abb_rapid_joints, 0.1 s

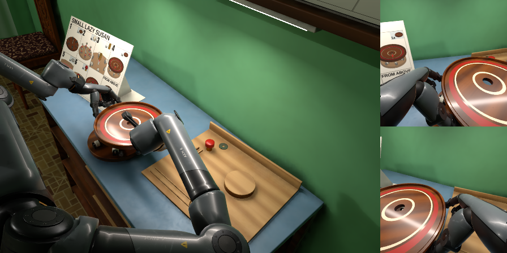R joints 63 48 -61 116 -130 61 -92, 467 86 98, -9 49 -87, 99 10 -5, 64, tips 18 -8 123, 28 100 125, 6 44 74, -13 40 67. L joints 49 130 -92 143 18 -6 117, 422 318 98, 10 -49 -87, -96 -28 5, 64, tips 17 7 123, 29 -102 125, 6 -44 75, -13 -40 66. Torso joints 630. Base. Camera 126 -526 776, 47 59 -65, 80 -60 4
T_ROB_R: MoveAbsJ [62.8,48.1,-61.1,115.6,-129.6,60.7,-91.9], vmax, fine, tool0;
T_ROB_R: g_MoveTo 63.6;
T_ROB_R: Set_thumb [17.6,-7.8,122.6];
T_ROB_R: Set_index [28.5,100.5,125.0];
T_ROB_R: Set_middle [5.6,44.1,74.5];
T_ROB_R: Set_ring [-13.1,40.3,66.6];
T_ROB_L: MoveAbsJ [49.5,129.8,-91.6,143.1,17.8,-5.9,117.3], vmax, fine, tool0;
T_ROB_L: g_MoveTo 63.7;
T_ROB_L: Set_thumb [17.0,7.1,122.7];
T_ROB_L: Set_index [28.7,-102.1,124.8];
T_ROB_L: Set_middle [5.6,-43.9,74.9];
T_ROB_L: Set_ring [-13.1,-40.1,66.3];
Set_torso [629.9];
Set_base [0.0,0.0,0.0];

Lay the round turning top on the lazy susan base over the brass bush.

T_ROB_R: MoveAbsJ [64.7,41.5,-62.6,113.1,-131.2,61.6,-91.1], vmax, fine, tool0;
T_ROB_R: g_MoveTo 48.7;
T_ROB_R: Set_thumb [22.1,-4.9,122.8];
T_ROB_R: Set_index [27.5,95.0,125.9];
T_ROB_R: Set_middle [5.6,44.1,74.6];
T_ROB_R: Set_ring [-13.2,40.3,66.7];
T_ROB_L: MoveAbsJ [54.3,135.5,-101.0,143.2,14.5,-1.8,117.1], vmax, fine, tool0;
T_ROB_L: g_MoveTo 59.8;
T_ROB_L: Set_thumb [22.1,4.7,123.4];
T_ROB_L: Set_index [27.8,-99.3,125.4];
T_ROB_L: Set_middle [5.6,-43.3,74.6];
T_ROB_L: Set_ring [-13.4,-40.9,65.5];
